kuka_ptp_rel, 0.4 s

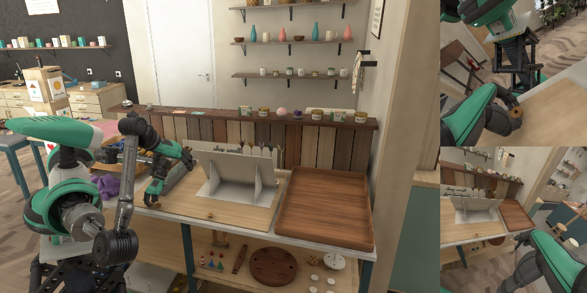R joints 93 73 -19 106 -81 115 -141, 361 -343 474, -1 26 -97, 100 0 -1, 96, tips 15 -12 123, 21 106 124, 4 106 125, -13 107 122, -28 104 102. L joints 67 52 -71 99 107 -99 -88, 366 192 29, -14 15 -98, 74 67 -1, 20, tips 14 -29 125, 24 -64 125, 6 -63 124, -10 -40 60, -21 -40 55. Torso joints 227. Base. Camera 145 -1214 924, 38 83 -40, 90 -44 -5

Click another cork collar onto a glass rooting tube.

L: PTP_REL {A1 1.01, A2 0.45, A3 1.03, A4 1.13, A5 1.25, A6 -1.31, A7 1.40}
L: GRIP(4.2)
L: SET_thumb({thumb_x -0.2, thumb_y -1.0, thumb_z -0.6})
L: SET_ring({ring_x 0.1, ring_y -1.1, ring_z -1.8})
L: SET_little({little_x -0.4, little_y -1.3, little_z -2.6})
